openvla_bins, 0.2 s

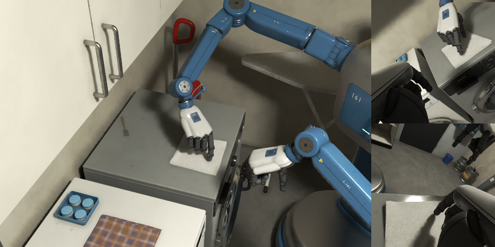R 64 103 1699, 1 77 64, 52 54 -66, 75, tips 22 1 177, 22 134 178, 9 62 106, -15 57 94, -30 56 85. L 267 206 1405, -1 77 64, 95 20 -23, 85, tips 22 9 176, 22 -134 178, 9 -62 106, -14 -57 94, -30 -55 85. Camera 2044, 0 -77 -64

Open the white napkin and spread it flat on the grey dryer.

129 128 123 128 128 128 120 127 133 128 128 122 128 128 128 128 128 128 128 128 128 128 128 128 128 128 128 128 135 128 122 128 128 134 128 128 128 128 128 128 128 128 128 128
